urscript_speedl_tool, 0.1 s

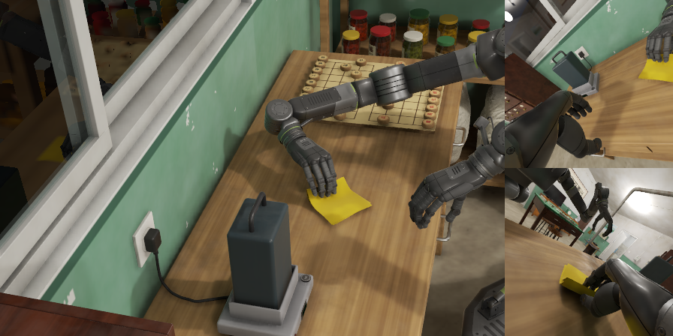R 106 1130 1515, 26 87 -43, 45 -50 -74, 8, tips 16 35 123, 22 57 127, 4 59 126, -13 59 123, -31 65 112. L 297 1001 1233, -18 98 -2, 98 18 12, 53, tips 15 -12 124, 21 -81 125, 4 -80 125, -12 -81 122, -28 -82 109. Camera 1153, -4 57 82, 100 7 0

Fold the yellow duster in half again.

speedl(in_tool([0.004, -0.003, -0.017, 0.00, 0.00, 0.00]), a=5) # right
rq_move(91) # right
set_thumb([0.000, -0.038, -0.007]) # right
set_index([-0.020, 0.016, -0.005]) # right
set_middle([-0.003, -0.023, -0.019]) # right
set_ring([0.014, -0.009, -0.008]) # right
set_little([0.011, 0.041, -0.014]) # right
speedl(in_tool([0.000, 0.000, 0.000, 0.00, 0.00, 0.00]), a=5) # left
rq_move(115) # left
set_thumb([0.000, 0.000, 0.000]) # left
set_index([0.000, 0.000, 0.000]) # left
set_middle([0.000, 0.000, 0.000]) # left
set_ring([0.000, 0.000, 0.000]) # left
set_little([0.000, 0.000, 0.000]) # left
